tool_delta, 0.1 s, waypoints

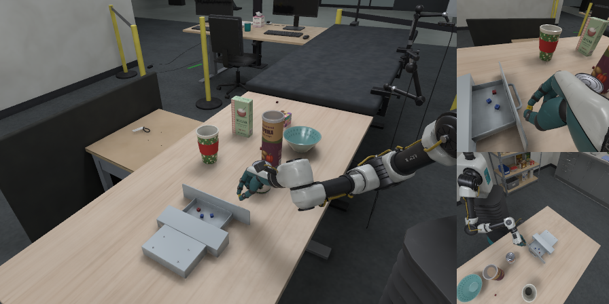R 14 647 729, -55 83 -6, -28 -11 95, 0, tips 15 36 124, 16 59 125, 7 44 67, -10 41 59, -22 40 54. Camera 740, -2 55 83, 100 4 0

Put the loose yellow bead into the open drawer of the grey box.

R545499525515493466499t501508497i501492497m500500498r499501498l500501498
